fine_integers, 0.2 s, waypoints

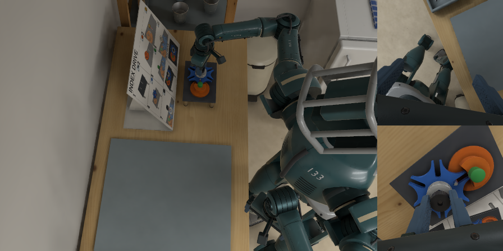R 205 -549 102, 0 0 -100, 72 70 0, 29. L 273 117 289, 0 0 -100, 50 -87 0, 110. Base. Camera 606 315 1460, -18 -42 -89, -94 34 3
20512,-54949,10210,-12259,-28922,-62,2909,27294,11732,28896,30308,8142,-51,11000,0,0,0

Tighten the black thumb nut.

20557,-55006,10117,-16864,-26518,-52,2682,27296,11672,28892,30359,7951,-25,11000,5,-9,-4
